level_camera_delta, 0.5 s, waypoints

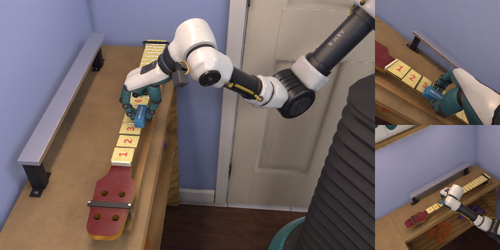R -109 553 668, -10 99 0, -99 -10 8, 17, tips 15 31 124, 24 62 125, 6 63 125, -10 43 56, -22 42 51. Base. Camera 617, 0 66 75, 100 0 0

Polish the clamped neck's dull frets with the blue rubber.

R483502502500500501485t502519494i499491497m500491496r500500500l501499501 B500501500
